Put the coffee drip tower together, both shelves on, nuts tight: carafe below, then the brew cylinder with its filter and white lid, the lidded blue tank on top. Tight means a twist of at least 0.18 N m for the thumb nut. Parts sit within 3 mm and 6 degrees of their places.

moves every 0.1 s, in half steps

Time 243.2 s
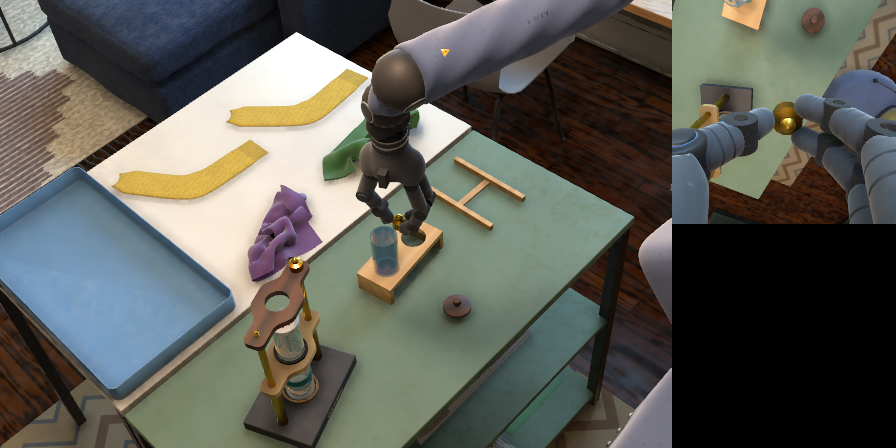C547 R490796522500600501593500464015t500481676i515518678m485518678e594687538

R432474455500478500500
R434476454500478500500
R432480454500478500500
R431486453499478502500
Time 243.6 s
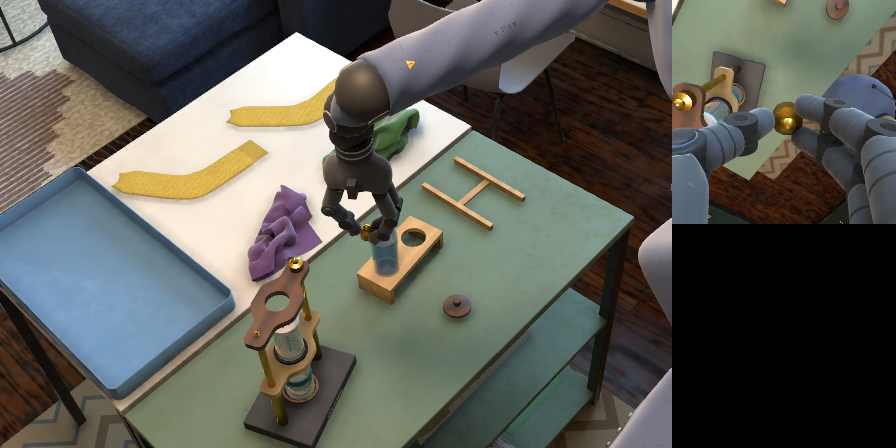C547 R476790512500600501598500481015t500481676i515518678m485518678e581683530

R428490454499478502500
R425494455500478500500e448482451
R424498452500476500500e445484448
R427502451500476500500e448490451
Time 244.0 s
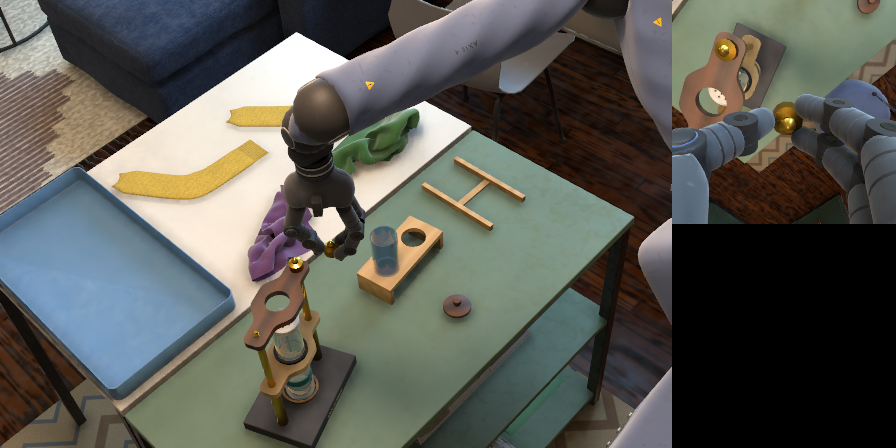C547 R461788502500600501600500498015t500481676i515518678m485518678e567681520

R428504454500478500500e450494452
R426506453499478502500e449494449
R426504453499476502500
R428502454499476502500
